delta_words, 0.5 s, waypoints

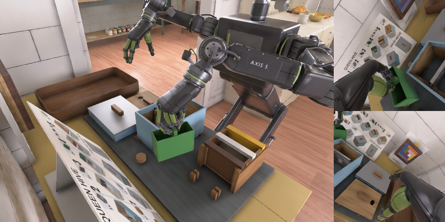R -105 310 831, 0 100 0, -75 0 -66, 96, tips 15 -12 123, 23 106 124, 6 106 125, -10 40 66, -21 39 60. L 17 368 446, 5 99 -12, 93 -1 37, 8, tips 15 -35 124, 24 -58 125, 6 -58 125, -10 -42 56, -22 -42 51. Base. Camera 549, 0 57 82, 100 0 0

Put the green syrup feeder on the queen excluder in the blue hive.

R right 0t500500500i500500500r500500500l500500500 L left 5 up 78 away 10 tipaway 3 cw 29 tipright 3 close 8t500493498i499503498m500503499r500500500l501501501 B500500500
